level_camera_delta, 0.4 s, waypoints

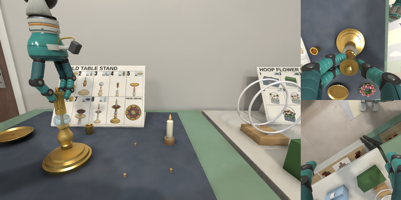R 422 -20 19, 0 100 0, -85 0 52, 126, tips 0 -75 146, 12 74 147, -12 74 147. L -244 85 361, 0 100 0, -21 0 -98, 16, tips 0 16 145, 12 -17 146, -12 -17 146. Base. Camera 294, 0 26 96, 100 0 0

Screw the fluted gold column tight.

R501501500m500500500 L499501501499604500485t500489496i500508497m500509497 B500500500
